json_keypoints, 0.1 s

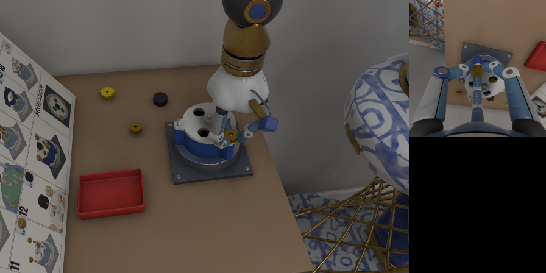R 435 3 97, 0 0 -100, 96 -28 0, 19, tips 0 -18 146, 15 8 146, -16 8 146. Base. Camera 568 404 565, -14 -64 -75, -99 16 5
{"arm": {"points": [435.4, 3.3, 216.5, 416.6, 8.7, 96.5, 454.1, -2.2, 96.5], "thumb": [0.0, -17.9, 146.1], "index": [14.7, 8.0, 146.5], "middle": [-15.9, 7.9, 146.4]}, "base": [0.0, 0.0, 0.000]}

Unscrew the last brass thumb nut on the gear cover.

{"arm": {"points": [435.4, 2.2, 217.1, 423.6, -0.3, 97.1, 447.2, 4.6, 97.1], "thumb": [0.0, -5.6, 140.2], "index": [-1.3, -1.0, 136.4], "middle": [3.1, -0.1, 135.4]}, "base": [0.1, -0.1, 0.000]}
